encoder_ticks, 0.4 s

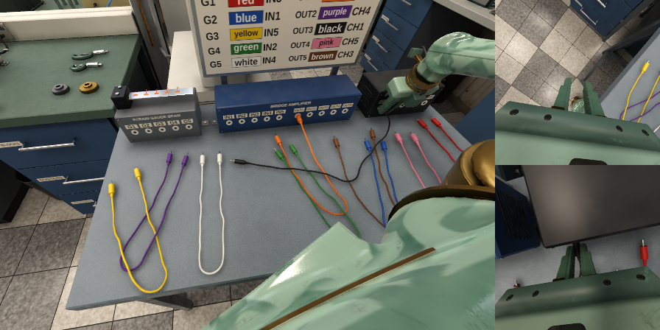R joints 85 105 -95 89 108 -63 27, 333 -691 52, 29 -14 -95, -44 -90 0, 12. L joints 76 69 -59 124 109 -111 88, 466 316 152, 33 1 -94, 1 -100 0, 23. Torso joints 305. Base. Head -35 53. Camera 140 -43 472, 49 -34 -80, -57 -82 0
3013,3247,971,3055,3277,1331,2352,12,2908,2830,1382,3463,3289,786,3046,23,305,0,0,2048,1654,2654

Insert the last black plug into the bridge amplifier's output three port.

3013,3251,976,3061,3278,1324,2356,23,2908,2830,1382,3463,3289,787,3045,23,306,0,0,2048,1654,2654
